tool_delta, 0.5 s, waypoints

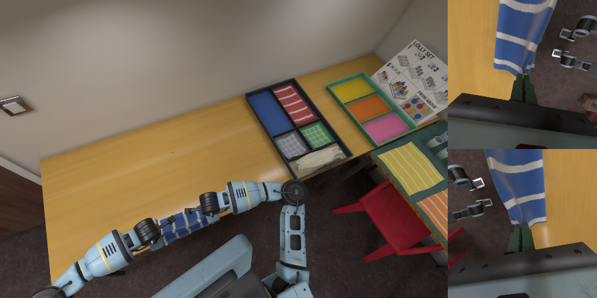R -23 1051 223, -2 100 4, -40 -4 91, 3. L -232 1050 124, -1 100 4, 40 4 -91, 3. Base. Camera 1943, 4 89 46, 100 -4 0

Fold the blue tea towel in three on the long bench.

R500532470505500500499 L500467470496500500497
